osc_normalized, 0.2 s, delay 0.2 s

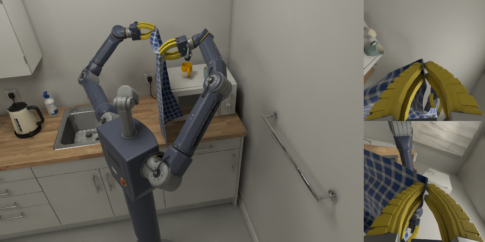R 371 235 1565, -80 54 -27, -33 -2 94, 0. L 551 552 1568, 76 -65 8, -13 -4 99, 1. Camera -364 -940 2176, 46 64 -61, 79 -61 -5

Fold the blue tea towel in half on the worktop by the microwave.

[0.190, 0.083, -0.084, 0.058, 0.216, -0.033, 0.99, 0.154, 0.118, -0.085, 0.018, 0.138, 0.089, 0.99]
